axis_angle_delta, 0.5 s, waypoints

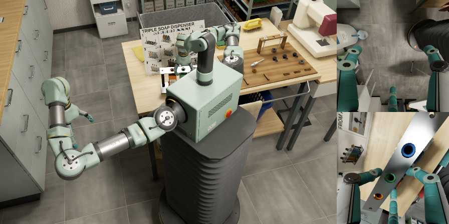R 423 -282 136, 16 -15 -98, -74 64 -22, 60, tips 0 -35 146, 33 21 148, -34 21 148. L 319 466 316, 0 0 -100, 0 -100 0, 142, tips 0 82 147, 71 -41 147, -71 -41 147. Base. Camera -521 663 1231, 51 -44 -74, -68 -73 -4

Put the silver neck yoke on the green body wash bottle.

right position: 0.0 0.0 -0.2; rotation: 0.65 0.76 0.00 4.8; gripper: 4.5; thumb: 0.0 0.5 -0.1; index: -0.1 -0.4 0.0; middle: 0.0 -0.3 0.0
left position: 0.0 -0.1 0.0; rotation: 0.82 0.57 0.01 0.1
